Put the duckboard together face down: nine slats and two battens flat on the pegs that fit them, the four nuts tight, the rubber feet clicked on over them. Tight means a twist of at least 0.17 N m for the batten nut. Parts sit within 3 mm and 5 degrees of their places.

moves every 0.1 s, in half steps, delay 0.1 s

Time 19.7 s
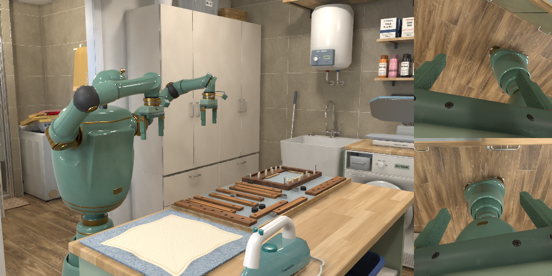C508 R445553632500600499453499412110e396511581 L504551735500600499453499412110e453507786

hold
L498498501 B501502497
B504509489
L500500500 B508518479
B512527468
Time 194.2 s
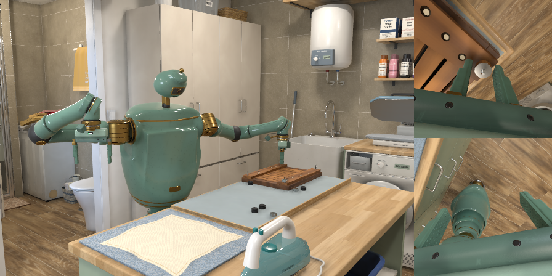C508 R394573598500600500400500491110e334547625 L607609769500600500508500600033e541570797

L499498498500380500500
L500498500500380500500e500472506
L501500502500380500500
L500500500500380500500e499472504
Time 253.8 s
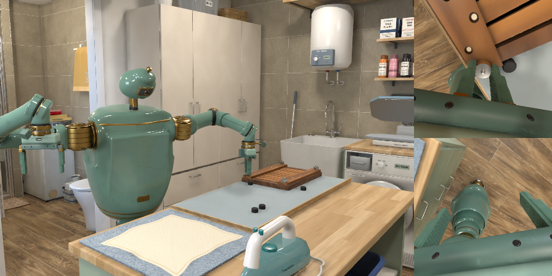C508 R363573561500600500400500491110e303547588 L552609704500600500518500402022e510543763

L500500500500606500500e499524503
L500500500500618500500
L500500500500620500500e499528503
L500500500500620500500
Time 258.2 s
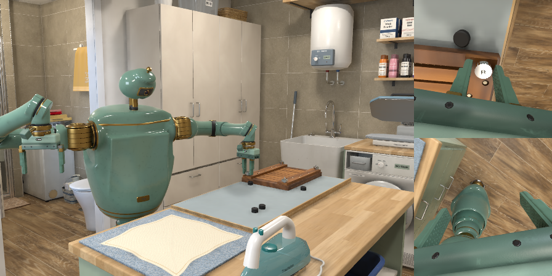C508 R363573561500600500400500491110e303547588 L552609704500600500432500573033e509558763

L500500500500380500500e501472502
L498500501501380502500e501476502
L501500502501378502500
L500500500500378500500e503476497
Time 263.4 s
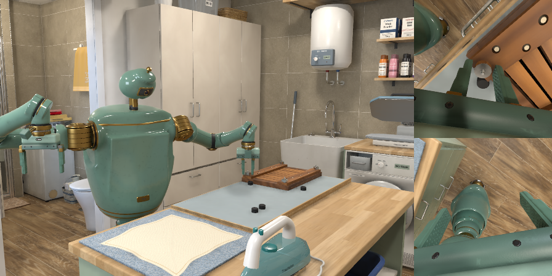C508 R363573561500600500400500491110e303547588 L552609705501600500600499491033e508577758

L498498501500392500500
L500498500500382500500e502464512
L500500500500380500500e502470508
L500500500500380500500
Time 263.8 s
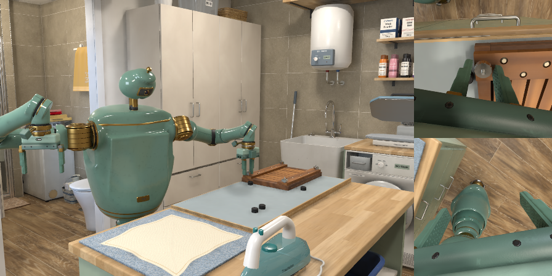C508 R362573561500600500400500491110e303547588 L552609705500600500576500565033e508571760

L500498500500380500500e501470508
L498498501500380500500
L498500501500380500500e500470506
L500500500500380500500
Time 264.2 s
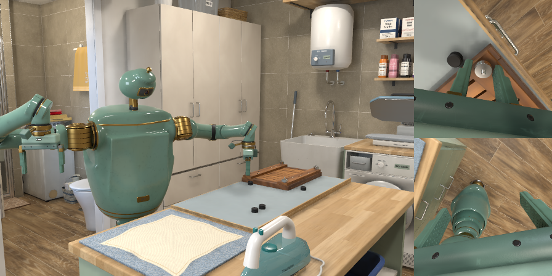C508 R363573561500600500400500490110e303547588 L552609705500600500509500600033e509564762

L500500500500380500500e501472504
L500500500500380500500e499476504
L500498500500380500500e501476502
L500498500500380500500
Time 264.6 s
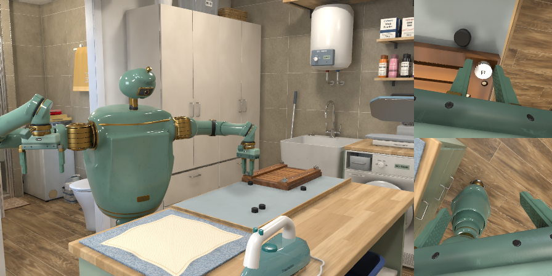C508 R363573561500600500400500491110e303547588 L552610704500600500429500570033e509558763

L500500500500378500500e501472502
L500500500500378500500e502478499
L499500503500380500500
L501500502500380500500e500476500
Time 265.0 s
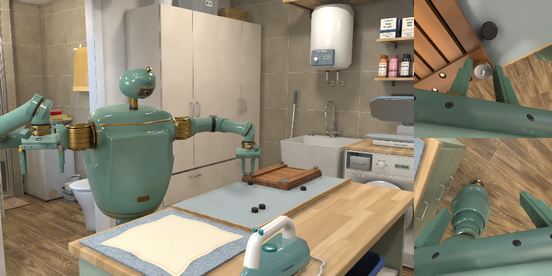C508 R363573561500600500400500491110e303547588 L552610704500600500401500489033e509553763

L500498500501380502500
L500498500501380502500e502478499
L500500500500380500500
L500500500499380498500e499480498
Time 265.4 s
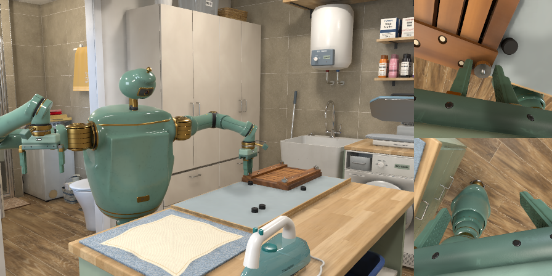C508 R363573561500600500400500491110e303547588 L552610704500600500446500416033e510547763

L498500501500380500500
L498498501500380500500e499478498
L500498500500394500500
L500500500500424500500
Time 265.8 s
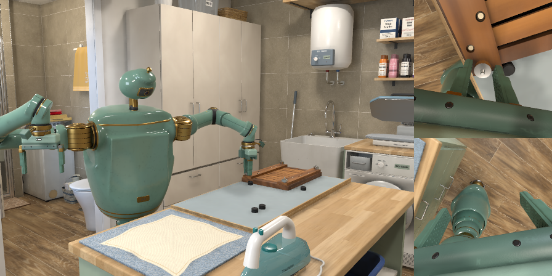C508 R363573561500600500400500490110e303547588 L552610704500600500530500405033e510542762

L501500502500456500467e500494500
L500500500500480500500
hold
hold
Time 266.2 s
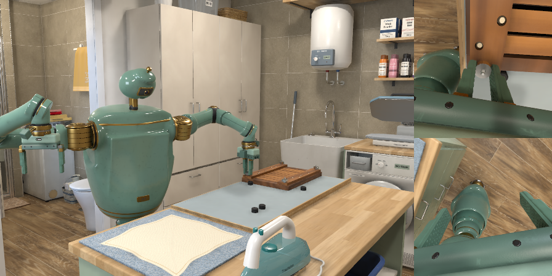C508 R362573561500600500400500491110e303547588 L552610704500600500565500424022e510540762

L500500500498520501500
L500500500498554501500
L500500500500586500500e497520505
L500500500500606500500
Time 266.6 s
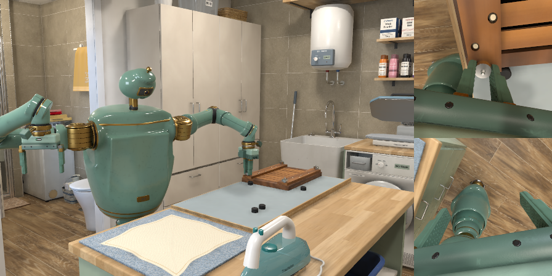C508 R362573561500600500400500491110e303547588 L552610704500600500543500410022e510540762

L500500500500616500500e497526505
L500500500500620500500
L500500500498620501500e499528503
L500500500498620501500
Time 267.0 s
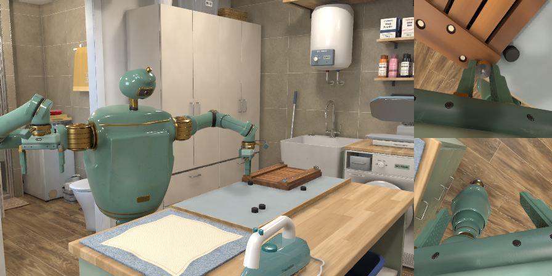C508 R363573561500600500400500490110e303547588 L552610704500600500460500408022e510545763

L500500500498620501500e496528506
L498500501498622501500
L498500501498622501500e495528504
L498500501500620500500
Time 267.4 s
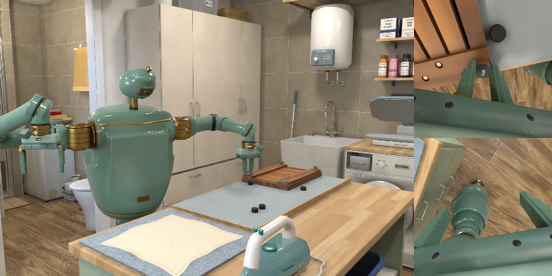C508 R363573561500600500400500491110e303547588 L552610704500600500404500473022e509551763

L500500500500620500500e498528501
L500500500500620500500
L500500500498620501500e496530501
L500500500498620501500
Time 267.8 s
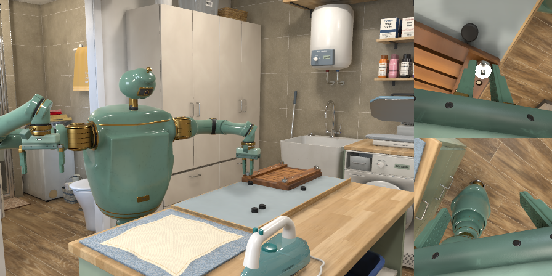C508 R363573561500600500400500490110e303547588 L552610704500600500412500548022e509556763

L500500500500622500500e499530498
L500500500500620500500e497534497
L500500500500620500500
L500500500500620500500e498534494
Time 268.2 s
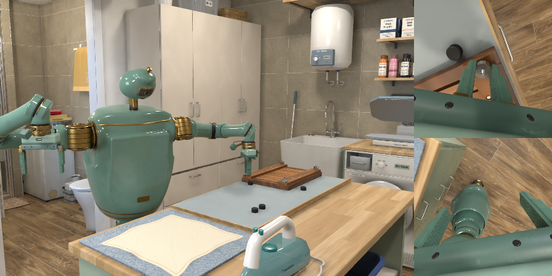C508 R363573561500600500400500490110e303547588 L552610705500600500492500600022e509562762

L500500500500622500500
L500500500500622500500e499532492
L500500500498620501500e499536490
L500500500498620501500
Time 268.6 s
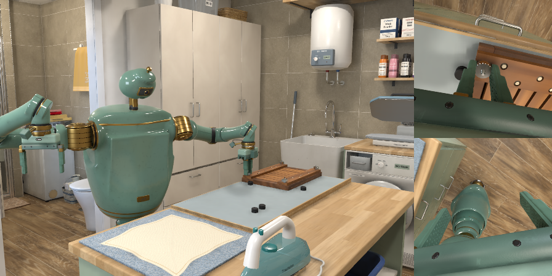C508 R363573561500600500400500490110e303547588 L552610705500600500573500569022e509569761

L500500500500612500500e499532490
L500500500500600500500
L500500500498570501500e499526490
L500500500498534501500
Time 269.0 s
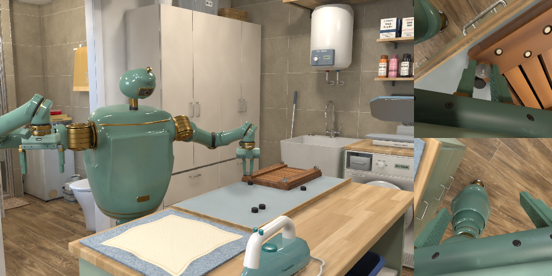C508 R363573561500600500400500491110e303547588 L552610705501600500600499498022e508575759

hold
hold
L500500500500498500515
L500500500500498500511
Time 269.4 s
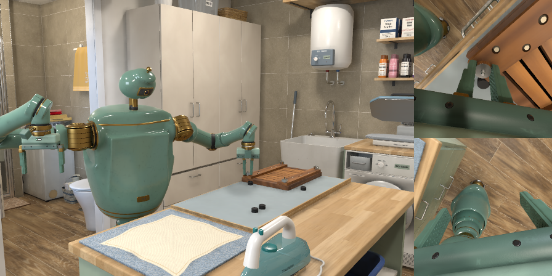C508 R362573561500600500400500491110e303547588 L552610705500600500600500490022e508577758

hold
hold
L500500500500498500500
L500498500500482500500
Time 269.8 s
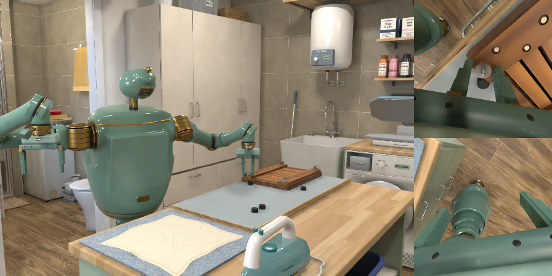C508 R363573561500600500400500491110e303547588 L552610705500600500600500491033e508577758

L500498500500460500500
L498498501500426500500e501478508
L500498500500396500500
L500500500500382500500e501468510
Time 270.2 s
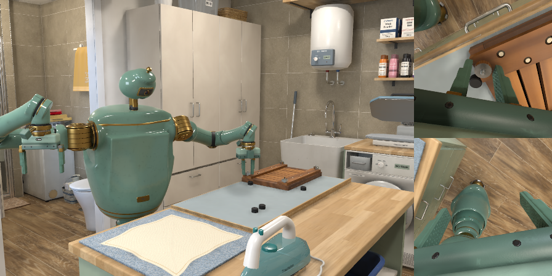C508 R363573561500600500400500490110e303547588 L552609705500600500595500530033e508574759

L500500500500380500500
L498498501500380500500e499472509
L498500501500380500500
L500500500500380500500e500474506
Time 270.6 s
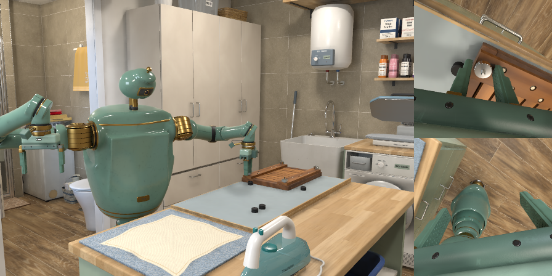C508 R363573561500600500400500491110e303547588 L552609705500600500537500593033e509567761

L500500500500380500500
L500498500500378500500e503470501
L500498500502380499500
L500498500500380500500e503472501
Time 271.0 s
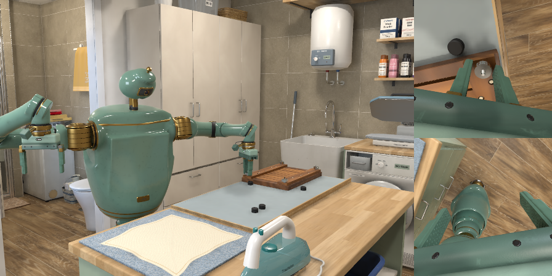C508 R363573561500600500400500491110e303547588 L552610704500600500451500587033e509561763

L500500500500380500500e501476502
L500500500500380500500e501476502
L500500500500380500500e502476499
L500500500500380500500
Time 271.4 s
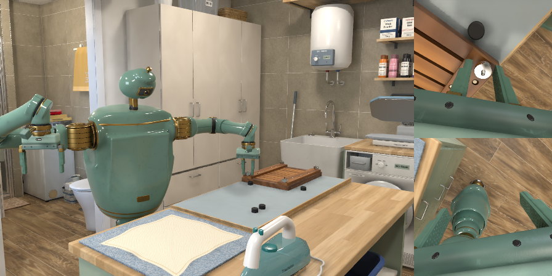C508 R363573561500600500400500491110e303547588 L552610704500600500402500518033e509555763

L498500501500380500500e500476500
L498498501500380500500
L500498500500378500500e503478497
L501500502500378500500
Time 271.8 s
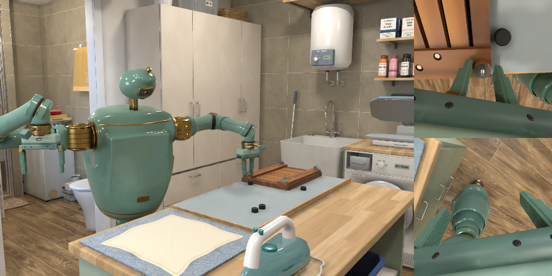C508 R363573561500600500400500490110e303547588 L552610704500600500424500435033e509549763

L501500502500386500500e501480497
L500500500500418500500
L499498498498452501467
L500498500498480501500
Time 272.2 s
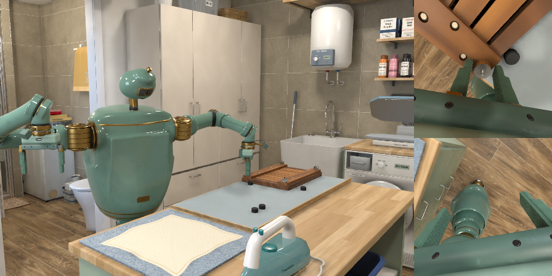C508 R363573561500600500400500490110e303547588 L552610704500600500481500402033e510545763

L498498501500494500500
hold
L498500501500506500500
L498500501500538500500e499512503
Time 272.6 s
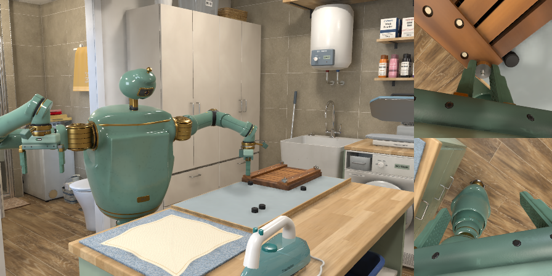C508 R363573561500600500400500491110e303547588 L552610704500600500490500400022e510544762

L498500501500576500500
L498500501500602500500e499524503
L498500501500614500500
L498500501500620500500e497526503
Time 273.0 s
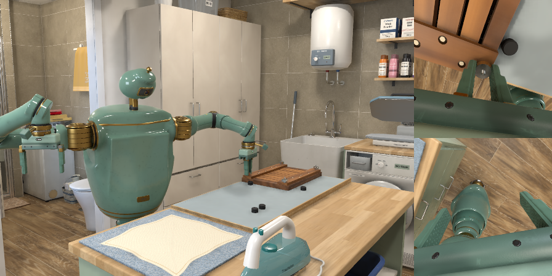C508 R363573561500600500400500491110e303547588 L552610704500600500437500422022e509547763

L498500501500620500500
L498500501500620500500e498528501
L498500501500622500500
L501500502500622500500e498528501
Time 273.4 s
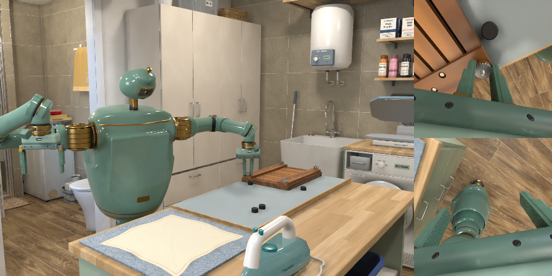C508 R363573561500600500400500490110e303547588 L552610704500600500400500499022e509552763

L501500502500620500500e499530498
L501500502500620500500
L501500502500620500500e499528498
L501500502500620500500
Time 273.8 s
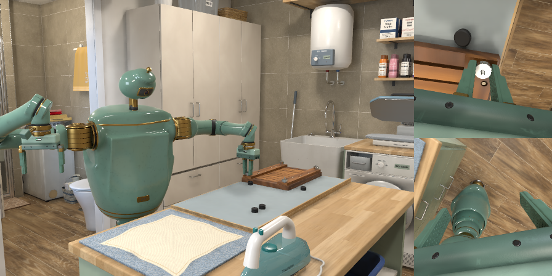C508 R362573561500600500400500491110e303547588 L552610704500600500436500577022e509557763

L501500502500620500500e500532494
L500500500500620500500
L500500500500622500500e498534494
L500500500500622500500
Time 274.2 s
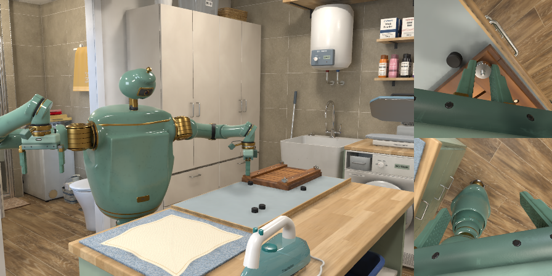C508 R363573561500600500400500490110e303547588 L552610705500600500519500598022e509564762

L500500500500618500500e499534492
L500500500500608500500
L502500499498594501500e498532492
L502500499498558501500
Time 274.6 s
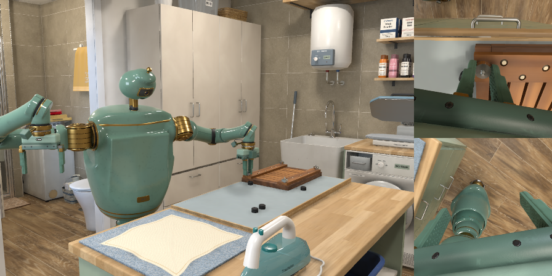C508 R363573561500600500400500490110e303547588 L552610705500600501580500560022e508570761

L500500500500524500500
L500500500
hold
L500500500499504498514
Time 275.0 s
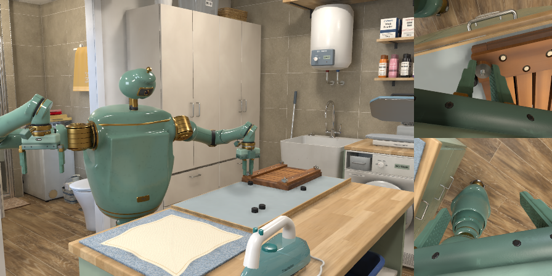C508 R363573561500600500400500491110e303547588 L552610705500600500592500539023e508572760

hold
hold
hold
L500496500
L499480498500496500500
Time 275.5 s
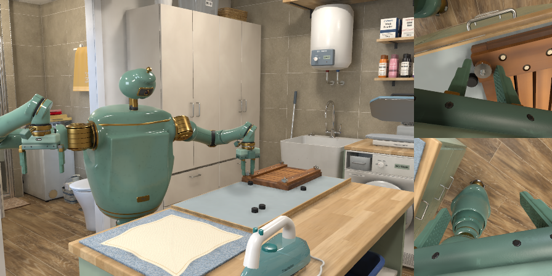C508 R363573561500600500400500491110e303547588 L552610705501600500593499538037e508573760

L501462496500484500500
L501460491501454502500
L501470485499426503500e518460498
L502480480500410500500e518466496
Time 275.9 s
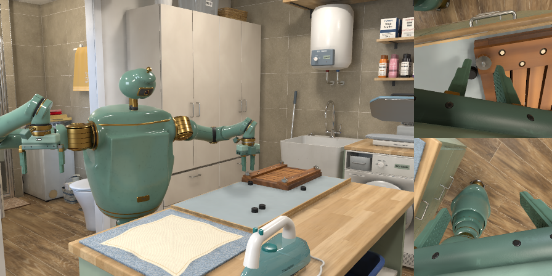C508 R362573561500600500400500491110e303547588 L552604704500600500586500552037e510567760

L502486480500406500500e516468497
L502492480500404500500e517470494
L504496480500404500500e516472491
L502500480500404500500e513476494
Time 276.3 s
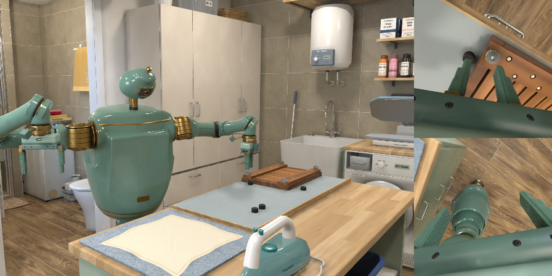C508 R363573561500600500400500490110e303547588 L552601699500600500534500594037e514560759

L502504480500406500500e514480491
L502512480500406500500e515482489
L504520480500408500500e515486489
L503534484500418500500e510490492
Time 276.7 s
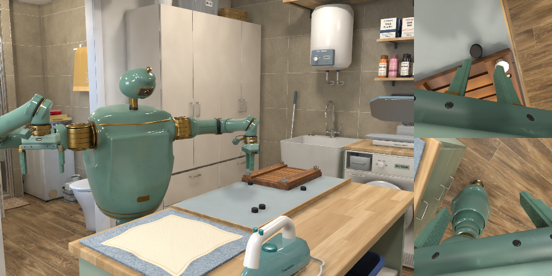C508 R363573561500600500400500491110e303547588 L553602695500600500466500594037e517555758

L502542487500432500500e507496496
L499540492500458500500
L499532496500480500500
L500518500
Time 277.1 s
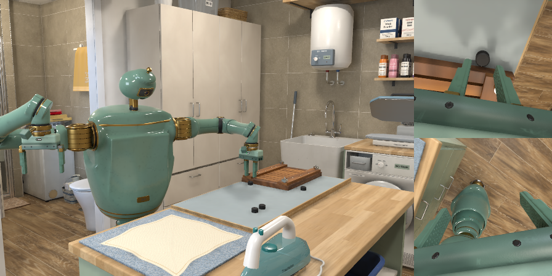C508 R363573561500600500400500490110e303547588 L554610692499600500425500567037e519554756

hold
hold
hold
L498510501499500498500
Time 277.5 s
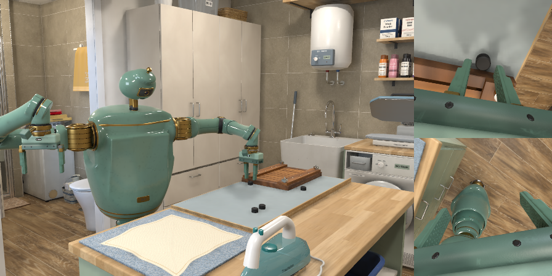C508 R363573561500600500400500490110e303547588 L554613692499600500424500565037e520554756

L498522501
L498526501
L500524500500502500500
L500516500
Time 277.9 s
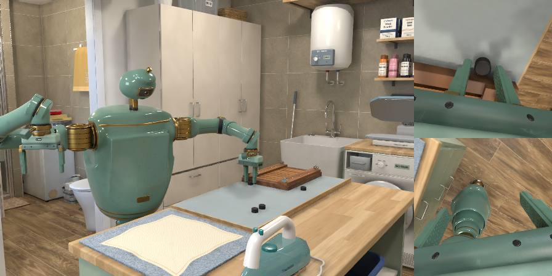C508 R363573561500600500400500490110e303547588 L553617692500600500424500565037e520554756

L500506500
hold
hold
L500500500500500500463
hold
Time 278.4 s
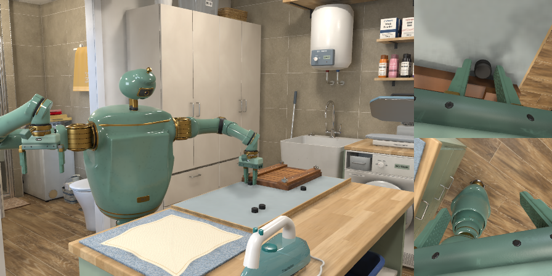C508 R363573561500600500400500491110e303547588 L554618692500600500424500565037e520554756

hold
hold
L501492502
L501478502
L498468501
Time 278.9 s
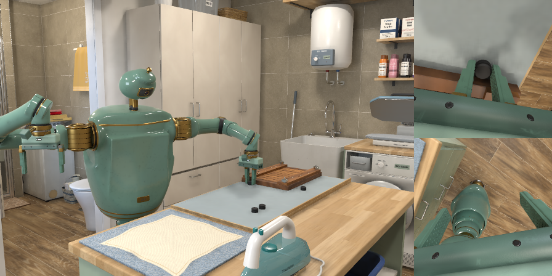C508 R363573561500600500400500491110e303547588 L554618692500600500424500565025e520554756

L498464501e496502506
L500470500
hold
hold
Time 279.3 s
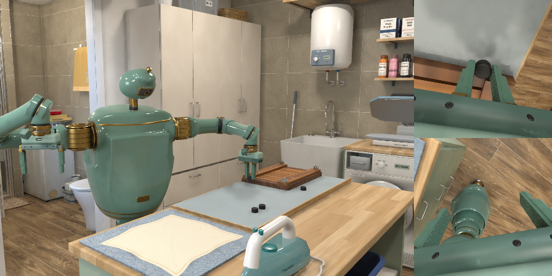C508 R363573561500600500400500491110e303547588 L553612692500600499424501565025e519554756

hold
hold
L498478507
L497458518
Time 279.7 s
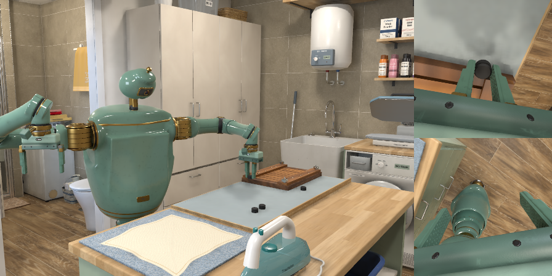C508 R363573561500600500400500491110e303547588 L554611692500600500424500565025e519554756

L492454540
L490464558e454504534
L493484555
L495502537
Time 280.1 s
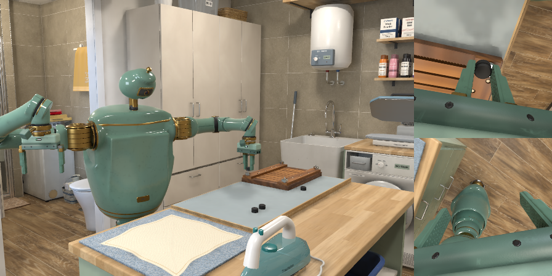C508 R363573561500600500400500490110e303547588 L552603699500600500424501565025e513553761

L497506518
hold
hold
L501506502
L503510501
